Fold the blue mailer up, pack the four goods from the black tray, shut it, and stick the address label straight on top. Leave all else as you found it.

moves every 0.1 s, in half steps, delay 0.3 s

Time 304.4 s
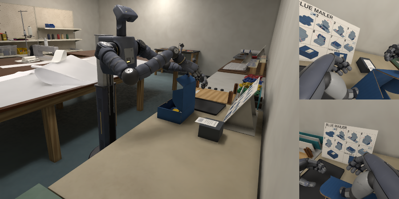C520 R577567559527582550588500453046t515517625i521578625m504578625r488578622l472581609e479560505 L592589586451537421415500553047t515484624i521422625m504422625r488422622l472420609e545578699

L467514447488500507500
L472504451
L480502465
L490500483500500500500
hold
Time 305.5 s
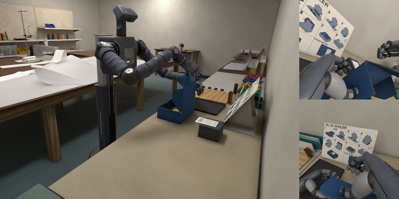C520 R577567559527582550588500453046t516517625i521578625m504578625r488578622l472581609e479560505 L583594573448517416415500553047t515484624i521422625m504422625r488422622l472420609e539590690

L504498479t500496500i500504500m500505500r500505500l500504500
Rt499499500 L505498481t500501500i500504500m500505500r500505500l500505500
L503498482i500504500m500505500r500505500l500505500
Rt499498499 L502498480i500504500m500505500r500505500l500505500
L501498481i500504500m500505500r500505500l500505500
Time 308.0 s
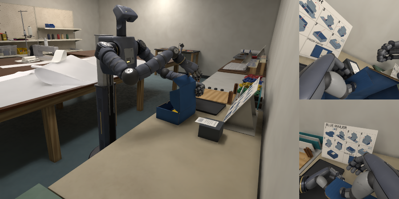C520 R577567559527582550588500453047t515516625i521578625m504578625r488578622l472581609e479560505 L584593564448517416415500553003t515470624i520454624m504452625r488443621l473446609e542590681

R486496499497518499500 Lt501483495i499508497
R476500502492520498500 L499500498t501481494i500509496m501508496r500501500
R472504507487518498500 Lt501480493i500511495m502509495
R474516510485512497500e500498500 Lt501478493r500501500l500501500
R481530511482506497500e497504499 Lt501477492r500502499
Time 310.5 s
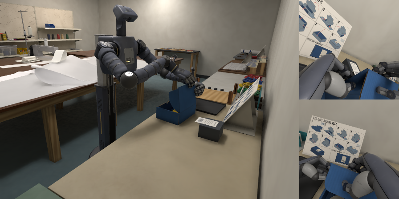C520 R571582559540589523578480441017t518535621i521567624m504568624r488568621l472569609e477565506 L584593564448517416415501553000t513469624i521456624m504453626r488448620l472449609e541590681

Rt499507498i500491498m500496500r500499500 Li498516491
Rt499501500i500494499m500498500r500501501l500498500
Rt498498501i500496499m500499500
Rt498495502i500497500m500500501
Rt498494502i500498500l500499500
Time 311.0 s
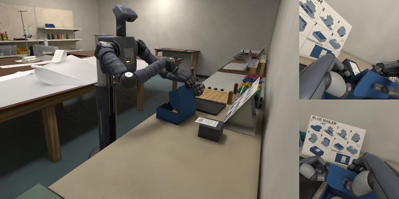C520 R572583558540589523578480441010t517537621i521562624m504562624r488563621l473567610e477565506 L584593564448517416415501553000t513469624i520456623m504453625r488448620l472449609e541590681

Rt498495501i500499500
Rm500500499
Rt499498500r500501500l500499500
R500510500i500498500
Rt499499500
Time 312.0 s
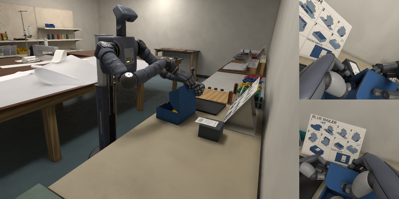C520 R572584558540589523578481441022t516527624i521565626m504565626r488565621l473564610e477566506 L584593564448517416415501553000t513469624i520455624m504453626r488448620l472449609e541590681

R499490503517498518500t500499500i500501500m500501499r500502500l500502500 L504506500501506502500t500502500i500499500m500498500r500498500l500498500
R499484503520498519500t500498500i500502500m500502500r500503500l500503500 L508512502500516500500t500502499i501497500m500497499r500496500l499496500
R500486500514500513500t500498500i500503500m500503500r500504500l500504500 L505512513500516500500t500502499i501495500m500496500r500495500l499495500
R500494500t500493500i500512500m500509500r500510500l500511500 L503508529t500504499i501482500m500486500r500490501l500488500
Rt499491500i499513499m500511500r500510499l500513499 L508504542t501512499i501474499m500482500r500486501l500484501
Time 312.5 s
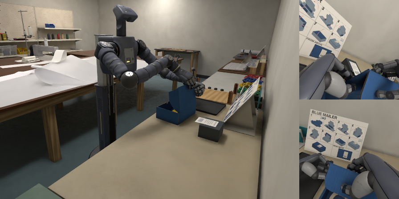C520 R571582559529589534580497440030t516523624i522568626m504568625r487568622l473567610e478564506 L585594564444517419418500557007t514474624i520455624m504451625r488446620l472447609e542590679

R499498503500500500500t498491500i499507499m500507500r500506500l500509499 L521500548t501519500i501462496m500472499r499476501l499480501e502492527
Rt498494500m500502500 L531504549501508495500t501522501i500470501m500475500r499472501l498475500e511486515
Rt498496500i500498500m500499500e500494496 L536512551504516486500m500480500l499479499e516482500
L531514542505520481500t500505500i499495502m500489500l502488498
R501502497t499500500 L524516530508524477500t500498500l502496498
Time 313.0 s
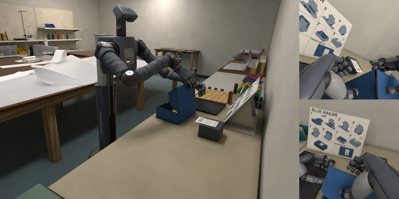C520 R571581559527589536580500440052t516512624i521579625m504579625r487579622l473580609e479563506 L589595575440519422421501561062t515494624i522414623m504420625r488419622l471420610e542589683

Rt499502500 L516518521511524475500
Rt499503500 L513520515513524474500
L510524510513520474500
Rt498504500 L506526503514514471500
L506528494517508469500
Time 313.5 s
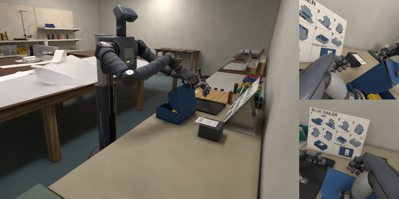C520 R571581559527589536580500440053t515510624i521578625m504578625r487578622l473581609e479562506 L595601584431538438437511577074t515497624i521409625m504409625r487409622l473411609e549582677

Rt498504500 L511528487516502468500
Rt498504500 L513530483513500467500
L512530481512498465500
Rt498504500 L510528481512498465500
L504530484515498466500
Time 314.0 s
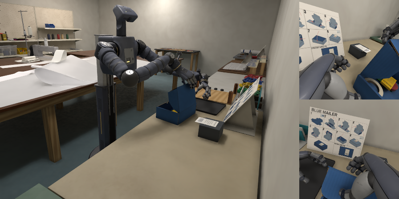C520 R571581559527589536580500440050t515513624i521578625m504578625r487578622l473581609e479562506 L598609582441563449447517583074t515497624i521409625m504409625r487409622l473411609e551579674

L494528481516502468500
L481528474516506468500
L471526461515510470500e501496497
L461526453515512470500
L462520455513512474500
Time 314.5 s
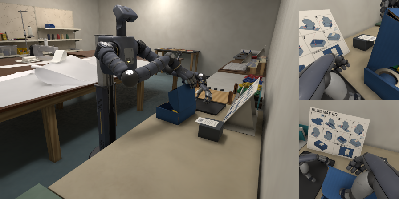C520 R571581559527589537580500440049t515514624i521578625m504578625r487578622l473581609e479562506 L598617578462583458453521586074t515497624i521409625m504409625r487409622l473411609e551580674

L466516462511510482500
Rt497503500 L482508476507506489500
L492504491
hold
hold
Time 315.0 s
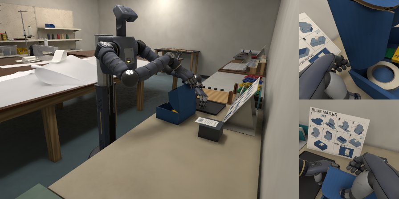C520 R571581559527589537580500440049t516514625i521578625m504578625r487578622l473581609e479562506 L590623568479594472466520592074t515497625i521409625m504409625r487409622l473411609e551579671

Rt497503499
hold
L498502501
L489508509500502500500
R498506501 L480514514
R491510505500502500500 L476516518
R484518512 L478514515500502500500
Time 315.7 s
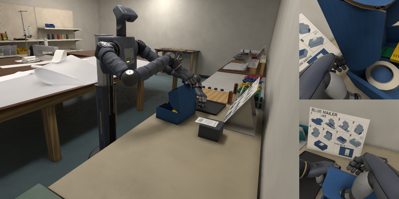C520 R571581559527589537580500440049t515514624i521578625m504578625r487578622l473581609e479562506 L588624568480594473467520592074t515497625i521409625m504409625r487409622l473411609e551580672

R478524517498502497500 L489508509
R472530520494502494500 L496502500
R466536524489502488500 Li501501501
R464540525485500481500t497503500
R467540523483500478500
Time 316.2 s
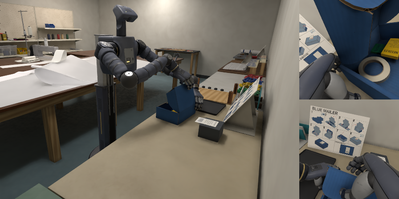C520 R566585563529589535579498439049t515514624i521578625m504578625r487578622l473581609e477565506 L584626572479594473468520593074t515497625i520408625m504409625r487409622l473411609e549582676

R472538520483500478500 Li501502500
R476538518482500476500e481530506 Li501503500
R479536516482500476500t497505501
R485530511484500479500
R491524508488500484500
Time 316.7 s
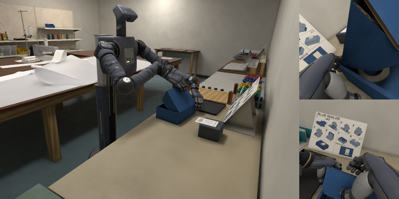C520 R559593568544587523577477440050t515513624i521578625m504578625r487578622l473581609e472573507 L584626572479594473468520593074t515497624i521408625m504409625r487409622l473411609e549582676

R497514502492500491500t498506500 Li500503500
Rt498507499
hold
hold
hold
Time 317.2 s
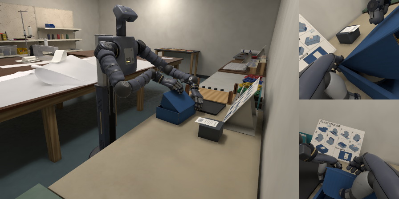C520 R556598571555582515573461444050t515513625i521578625m504578625r487578622l473581609e469578509 L584626571479594473468520593074t515497624i521409625m504409625r487409622l473411609e549582676

R499514498495500491500 Li501504501
R492524502489500485500
R488532507485500481500t498505499
R488536507483502478500e485526513
R488538507482502476500e485526513
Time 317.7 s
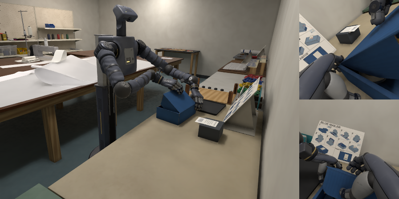C520 R555600571559580512571456446048t515514624i521578625m504578625r487578622l473581609e467581509 L584626571479594473468520593074t515497624i521408625m504409625r487409622l473411609e549582676

R488536507483500478500e485526513 Li501505500
R482524508489500497500t498503500e492516507
R473510509497500518500t498502500e503500501
R472502507497500532500t498501500
R474502503493498536500t499500500r500497499 Li500498500
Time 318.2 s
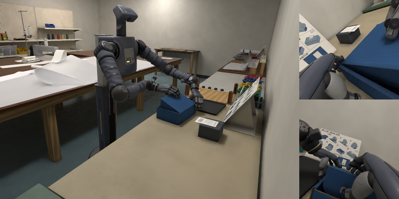C520 R551607573571571501563438453046t515516624i521578625m504578625r487579622l473581609e464586512 L584626571479594473468520593073t515497624i521410625m504409625r487409622l473411609e549582676

R480504498490498538500 Li499497500
R486508492489498536500m500497499r500497499 Li499497500
R489514488488496535500t501500500m500496499
R486516487485494534500m500496499r500500501e520478495 Li500499500
R486518487486490531500r500501501e517476493
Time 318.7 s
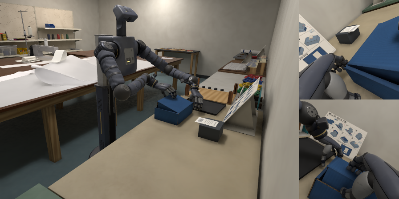C520 R544609573547588497579457456048t513516624i521578625m504580626r487578621l473581609e467584512 L584627571479594473468520593073t515497624i521411626m504409625r487409622l473411609e549582676

R486518487488488528500t501500500m500497500e509478488
R488516486491488521500m500497500
R490512490495490515500 L500500500
R493508495498496508500
Rm500501500
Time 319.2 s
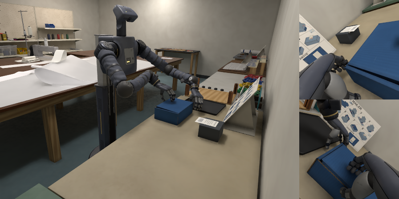C520 R539614569520597488592477469046t515516624i521578625m504576625r487578622l473581609e471578510 L584627571479594473468520593073t515497624i521410626m504409625r487409622l473411609e549582676

Rm500502500
Ri500498500
R500498500 L503498501t500496500i500503500m500504500r500504500l500503500
R500486500i500498500 L514492501t500489500i500511500m500512500r500512500l500510500
R502470499 L525480504t500489500i500511500m500512500r500512500
R498450489 L526458508t500489500i500511500m500512500r500512500l499506499
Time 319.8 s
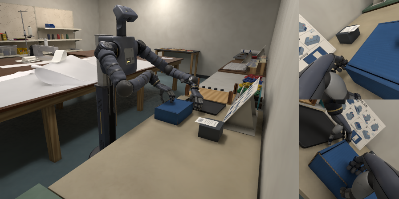C520 R538615569517598488594480471047t515516624i521578625m504577625r487578622l473581609e471577509 L585626572479594473468520593072t515497625i521410626m504410625r487409622l473412610e549582676

R493436476i500501500 L518440511t500492500i500505500m500505500r500505500l499501499
R486436455 L504422511t500497500i500505500m500504500r500504500l500502500e519464521
R480440433 L492414514t500497500
R476448422e441446442 L486424512t501493499i500506499m500503499r500501500l500501500
R477454419 L486444508t500499500i500501500m500501500
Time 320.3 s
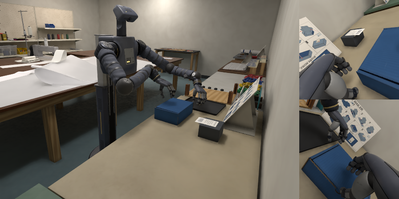C520 R537602563517598488594480471046t515516624i521578625m504577625r487578622l473581609e470571504 L590614574479594473468520593043t515482625i521424626m504425625r487424622l473422609e553576677

R481462430 L491472505i500499500m500499500
R486472451 Lm500499500
R494486473 Lt500501500
hold
R500500500
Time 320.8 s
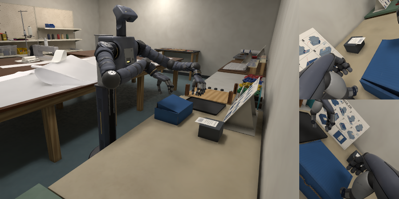C520 R531590545517598488594480471046t515516624i521578625m504577625r487578622l473581609e453560492 L587601576480594473468520593039t515480625i521427625m504426625r487425622l473423609e555571682

hold
R500502504498498501500
R503512526498496501500
R507524549500494500500
R510536566500494500500
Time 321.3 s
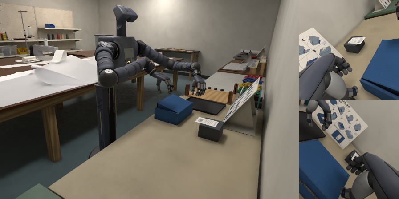C520 R531590544517598488594480471046t515516624i521578625m504577625r487578622l473581609e452559492 L587602576479594473468520593040t515480624i521426625m504426625r487425622l473423609e555571682

R511544572500494500500
R507552568500494500500e542538538
R501556557500494500500e528534532 L500498500
R495554535e507532521
R491548517e493526511
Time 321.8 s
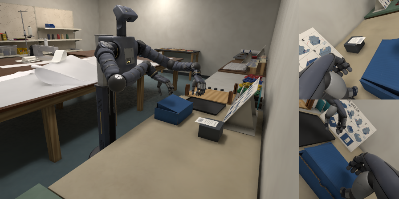C520 R534599559517598488595480476046t515516624i521578625m504577625r487578622l473581609e462567498 L587602576479594473468520593040t515480624i521426625m504426625r487425622l473423609e555571681

R494540506e489518504
R495536503
R497532502
R498528501i500499500
R500522500
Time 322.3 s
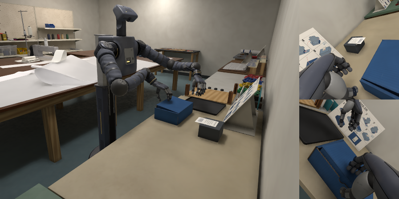C520 R532612565517598488596480478047t515516624i521578625m504577625r487578622l473581609e465574504 L587601576479594473468520593040t515480624i521426625m504426625r487425622l473423609e555571681

R497518499
R497518499
Ri501498500
hold
Rm500501501
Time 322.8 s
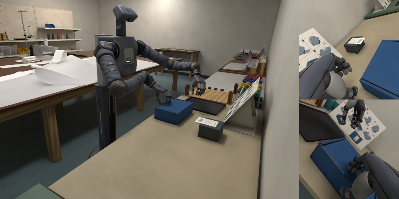C520 R532616566520597488595478478047t515516624i520579625m504578625r487578622l473581609e462577504 L587601576479594473468520593040t515480624i521426625m504426625r487425622l473423609e555571681

hold
Ri501497501
Ri502497501
hold
hold
Ri501497500
Ri501496500
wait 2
Rm500502500
hold
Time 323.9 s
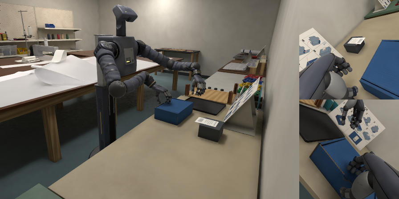C520 R532616566520597488595478478047t515516624i521578625m504578625r487578622l473581609e462577504 L587601576479594473468520593040t515480624i521426625m504426625r487425622l473423609e555571681

hold
Rm500499500
Rm500499500
hold
hold
hold
Ri501496500
hold
Ri501495501
hold
hold
hold
hold
hold
Ri501496499
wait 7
Rm500499500
hold
hold
hold
hold
hold
hold
Ri502495501
hold
hold
hold
Ri501496500
Rm500501500
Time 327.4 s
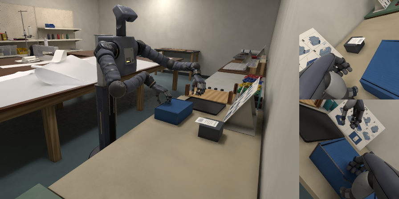C520 R532615565520597488595478478046t515516624i522578626m504577625r487578622l473581609e462577504 L587601576479594473468520593040t515480624i521426625m504426625r487425622l473423609e555571681

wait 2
R498512501i500496499
R498508501
R500500500
R498492501500498504500
R498482501
R500472500i500501500
R499462498i500503500e515480494
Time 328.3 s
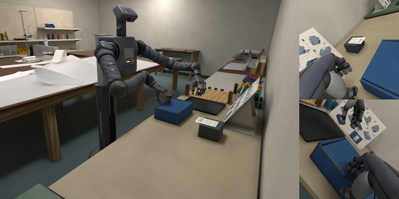C520 R532615566518598489595480478045t515516624i522575625m504578625r487578622l473581609e463577504 L587602576479594473468520593040t515480624i521426625m504426625r487425622l473423609e555571681

R499454494i499503500e512474489
R490450471
R482450448
R476456433
R476464431
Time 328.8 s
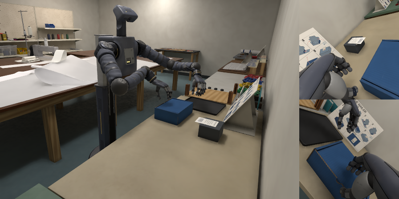C520 R531604563518598488596480478046t515516624i521577625m504578625r487578622l473581609e463571501 L587601576479594473468520593040t515480624i521426625m504426625r487425622l473423609e555571681

R480474440
R486480455
R493490476
hold
hold
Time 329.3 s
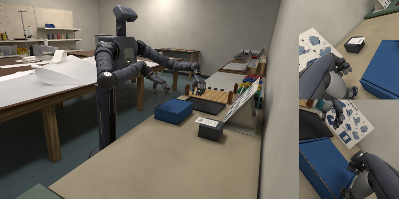C520 R526596547518598489596480478046t515516624i521577625m504578625r487578622l473581609e447561491 L587601576479594473468520593040t515480624i521426625m504426625r487425622l473423609e555571681

B500500501
B503500511
B508500529
L504502503 B513500545
R506502503 L507504505 B515501550
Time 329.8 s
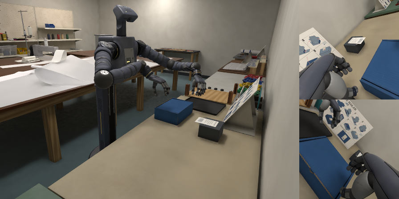C520 R526595546518598489596480479046t515516624i521577625m504578625r487578622l473581609e446561491 L587601576479594473468520593040t515480624i521426625m504426625r487425622l473423609e555571682

B514501547
B510500534
B505500516
R494498496 L494496494500500500500
hold
